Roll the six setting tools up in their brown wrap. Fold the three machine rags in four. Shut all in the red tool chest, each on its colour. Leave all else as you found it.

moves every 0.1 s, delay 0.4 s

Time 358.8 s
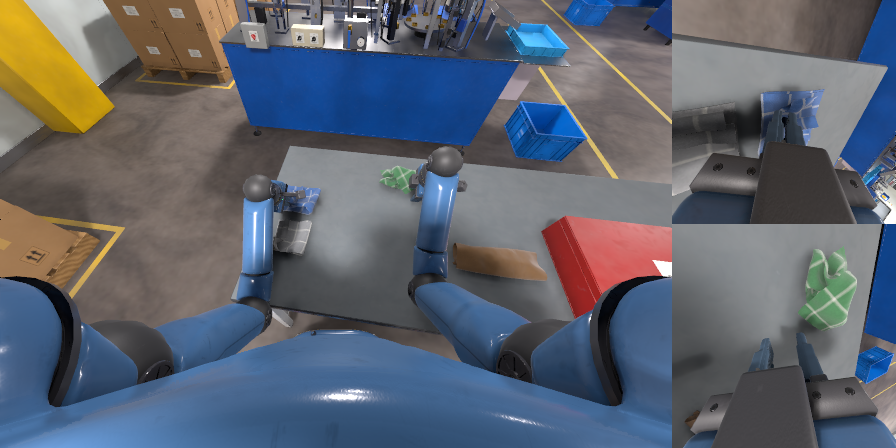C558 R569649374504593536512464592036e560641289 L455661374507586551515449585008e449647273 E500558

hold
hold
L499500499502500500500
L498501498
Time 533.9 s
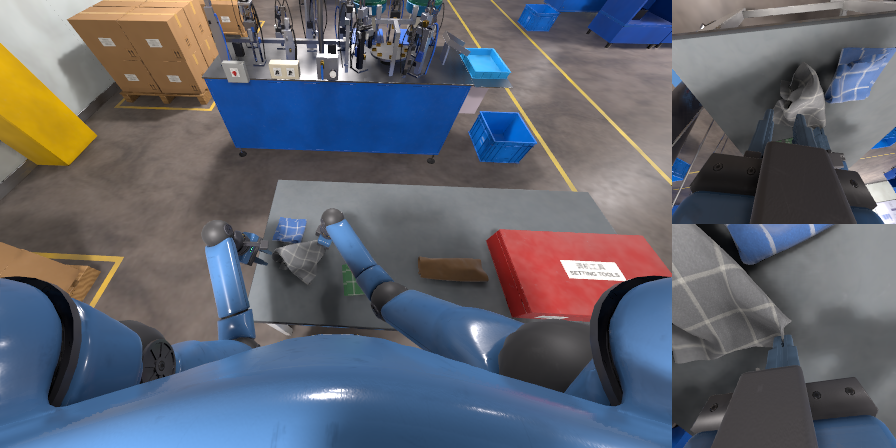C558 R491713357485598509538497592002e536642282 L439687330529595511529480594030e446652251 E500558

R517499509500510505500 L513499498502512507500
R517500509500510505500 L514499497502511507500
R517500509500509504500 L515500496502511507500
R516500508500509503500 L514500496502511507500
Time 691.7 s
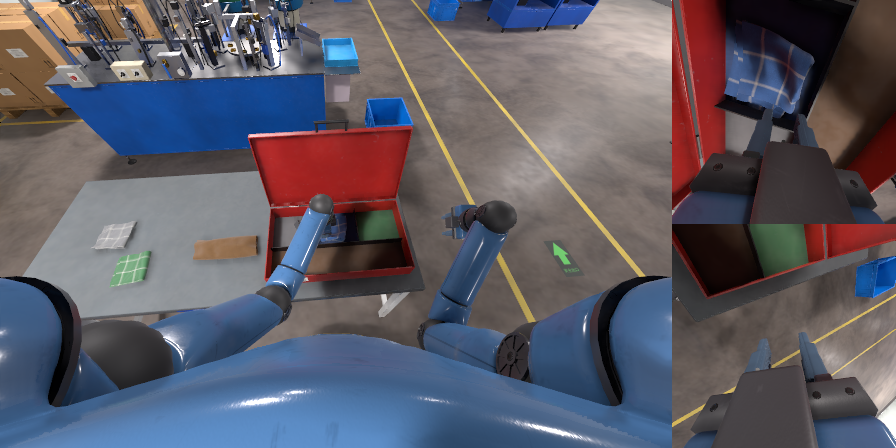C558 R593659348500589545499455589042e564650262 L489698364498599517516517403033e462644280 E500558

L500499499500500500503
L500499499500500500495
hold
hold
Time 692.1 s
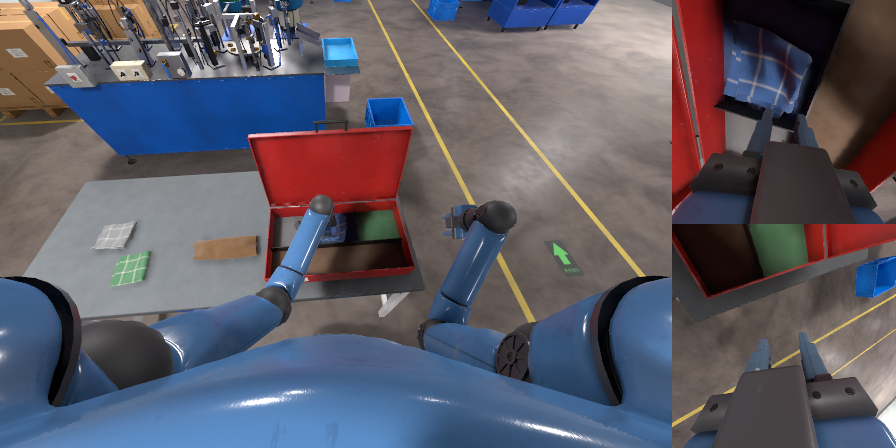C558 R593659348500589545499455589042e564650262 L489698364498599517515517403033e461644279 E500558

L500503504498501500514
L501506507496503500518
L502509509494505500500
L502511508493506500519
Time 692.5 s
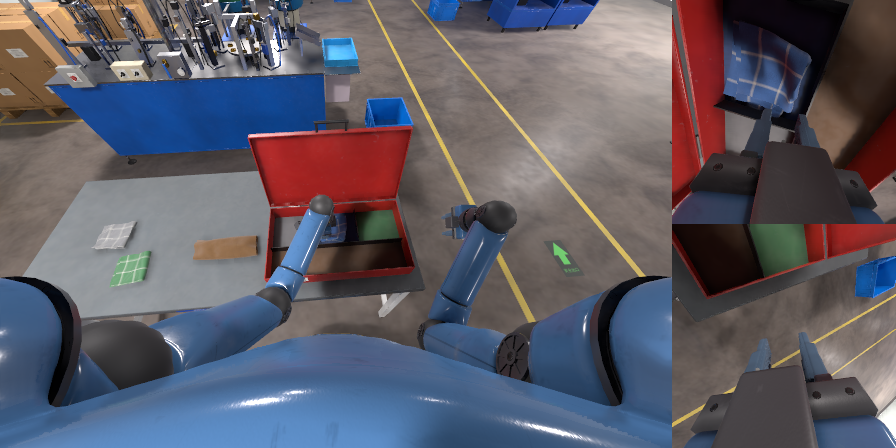C558 R593659348500589545499455589042e564650262 L489698364498599517515517403036e461644279 E500558

L501512506494505500500
L500512502495504500500
L499511500
L499511499
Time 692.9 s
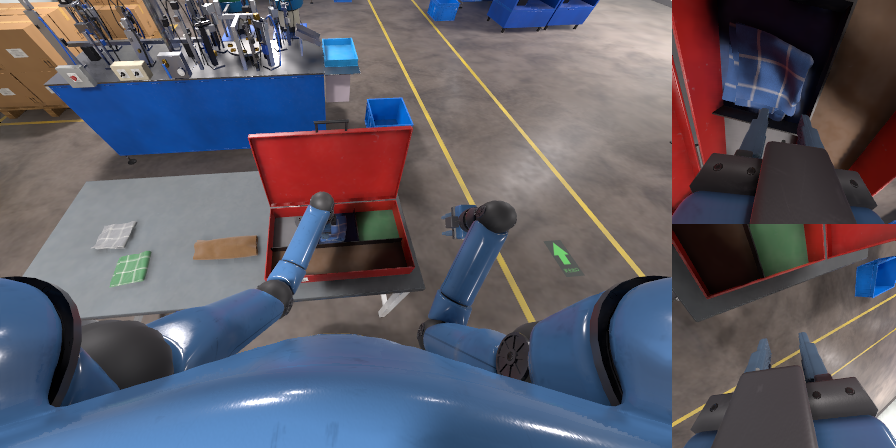C558 R593659348500589545499455589042e564650262 L490701366499599511511511401050e463642284 E500558

L500509500
L500507500
hold
hold
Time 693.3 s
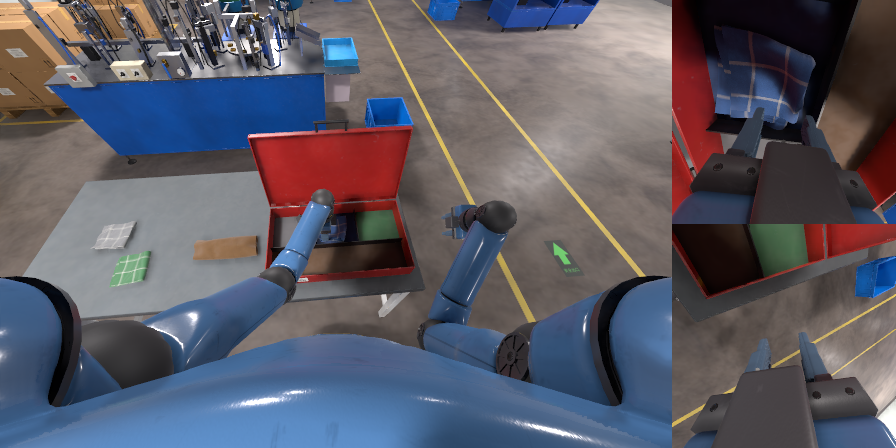C558 R593659348500589545499455589042e564650262 L490707368499600503505503400055e464638290 E500558

hold
hold
L500502499
L500503500
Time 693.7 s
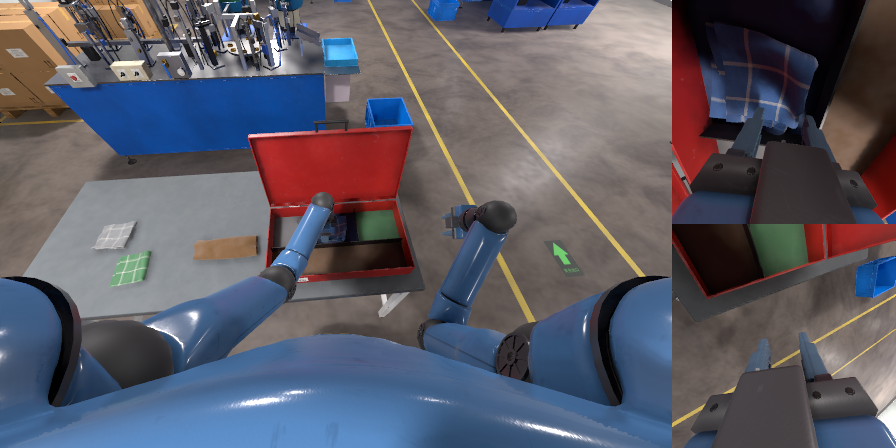C558 R593659348500589545499455589042e564650262 L490710368499600504505504400055e464638291 E500558

L500504500
L500505501500500499500
L500505500
L500504500
L500504500
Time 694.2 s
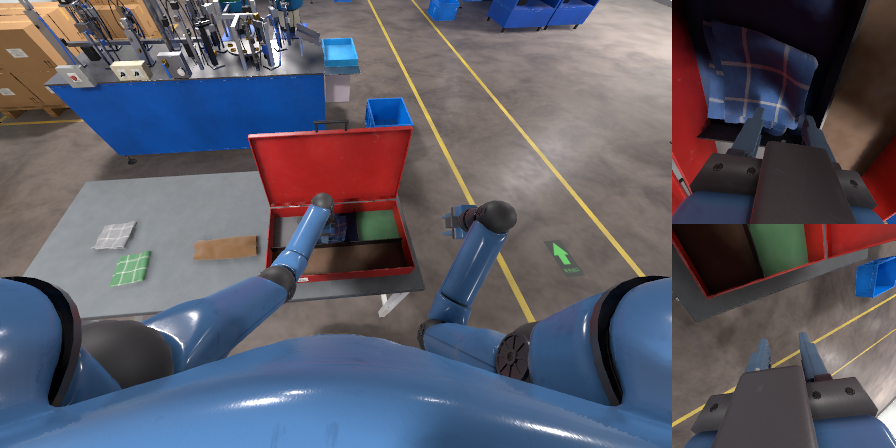C558 R593659348500589545499455589042e564650262 L490710368499600504505504400055e464638291 E500558

L500504500
L499504499
L499503499
hold
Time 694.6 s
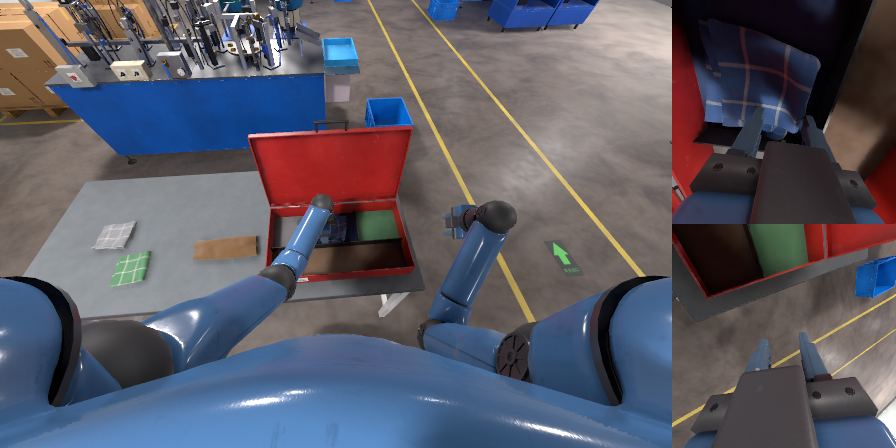C558 R593659348500589545499455589042e564650262 L490713368500600503505503400055e464637291 E500558

hold
hold
L500498501
L500498503501500500500
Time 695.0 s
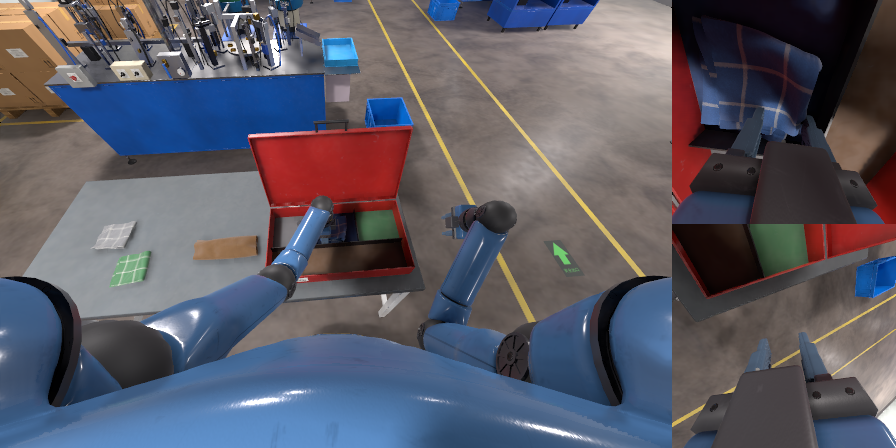C558 R593659348500589545499455589042e564650262 L490714368500600503505503400055e464637292 E500558

L499498505
L498499505500501500500
L496499505500502500500
L495499506
L495499506500501500500
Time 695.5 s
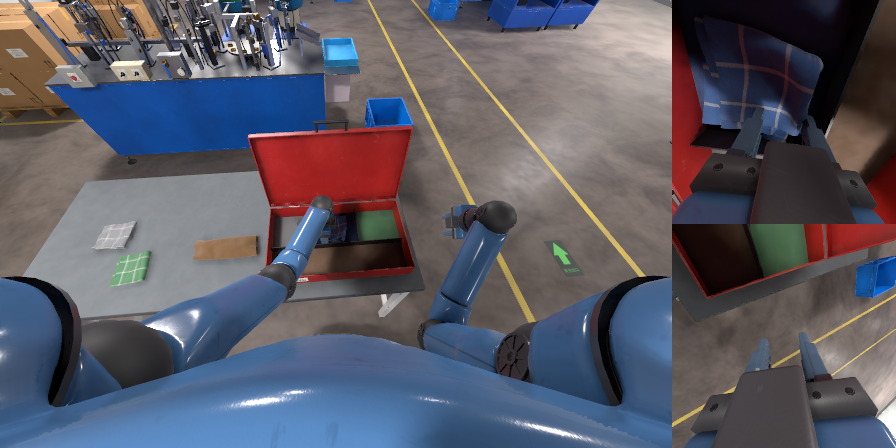C558 R593659348500589545499455589042e564650262 L489714368500600504505504400055e464637292 E500558

L495500504
L496500503500501500500
L497499503
hold
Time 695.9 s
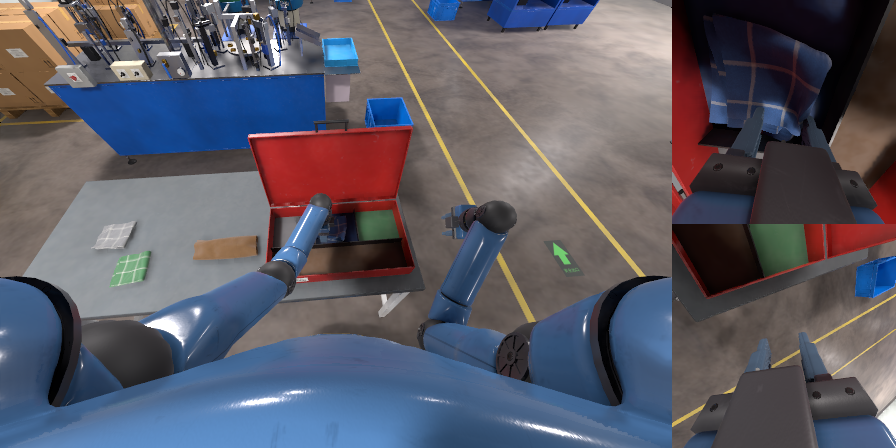C558 R593659348500589545499455589042e564650262 L488714371500600504503504400055e464636294 E500558

hold
L500500500
hold
L500499500
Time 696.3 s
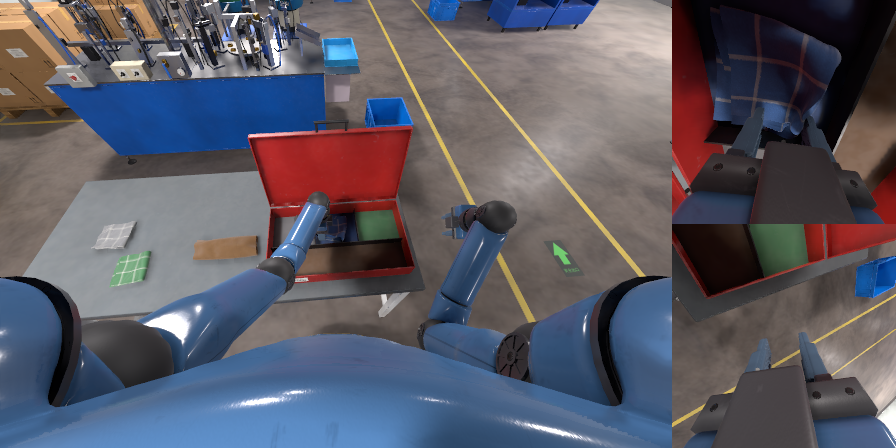C558 R593659348500589545499455589042e564650262 L486714372500600504502504400055e463635295 E500558

L501493498
L501485496
L500477496
L499473496
L498473497
L496475497501500501503
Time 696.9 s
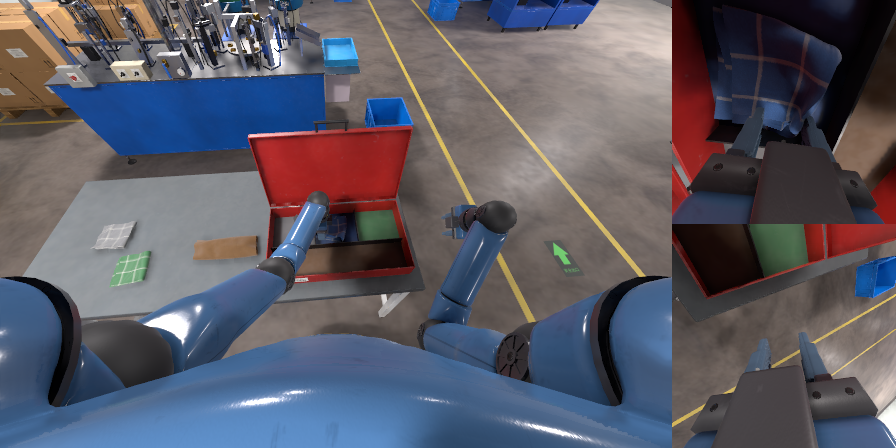C558 R593659348500589545499455589042e564650262 L486713372500600504502504400055e463635295 E500558

L493477496502499501500
L491479495503498500496
L488481494504498500500
L486482494504499500491
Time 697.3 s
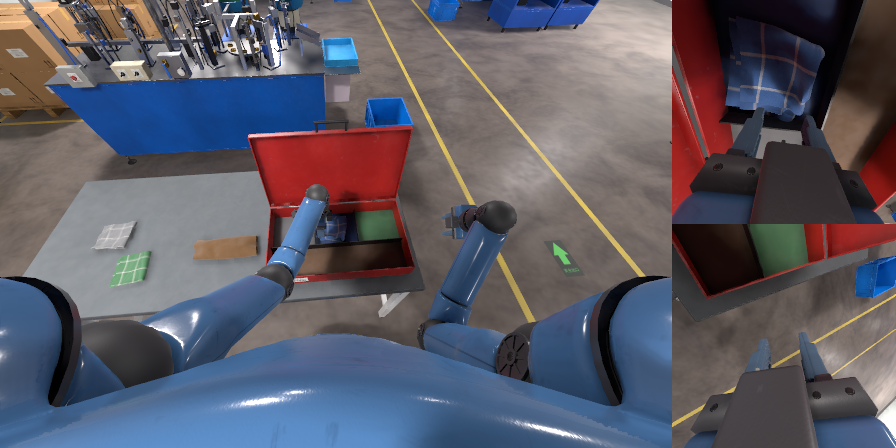C558 R593659348500589545499455589042e564650262 L486701371500600505502505400055e462638291 E500558

L483483493504499501500
L480484492504498501500
L477485491504498500500
L474486490504498500496
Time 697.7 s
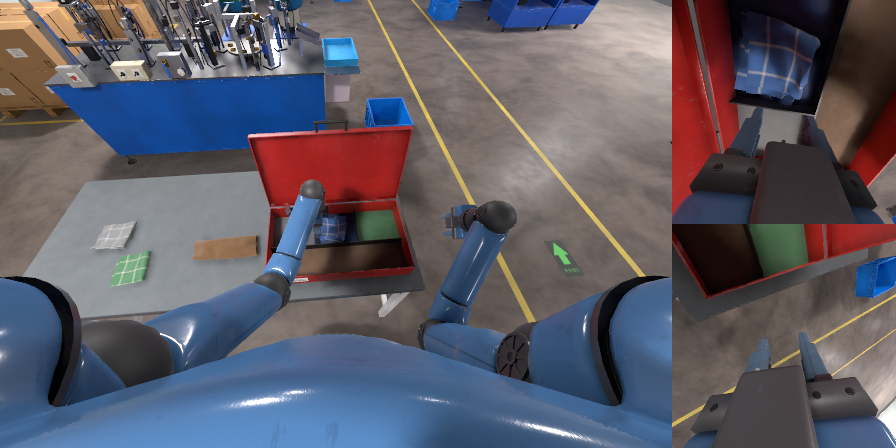C558 R593659348500589545499455589042e564650262 L482692369499600510504510401058e460641286 E500558

L472487489504498501500
L469489488504499501500
L469492488504499501500
L472494489503498500500
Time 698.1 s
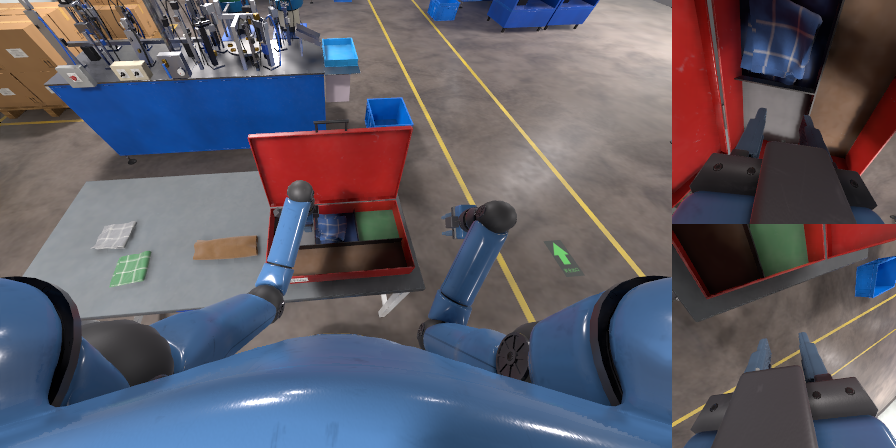C558 R593659348500589545499455589042e564650262 L473684365499599516506516402049e456645279 E500558

L478496491503499500500
L484498493502499501503
L491499496
L498499499
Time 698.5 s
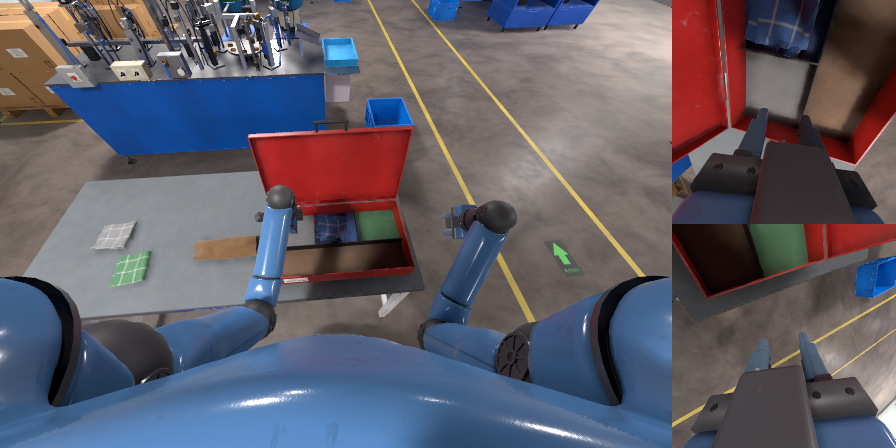C558 R593659348500589545499455589042e564650262 L460679360497597523508523403045e452648271 E500558

hold
L500500500500500500496
L500500500
hold
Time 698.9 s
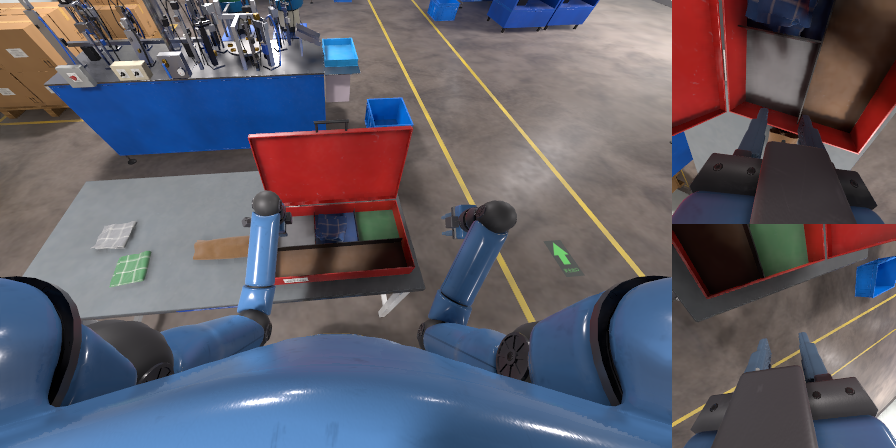C558 R593659348500589545499455589042e564650262 L453678357497597525510526404045e450649267 E500558

L500499500500500500505
hold
hold
L500500500
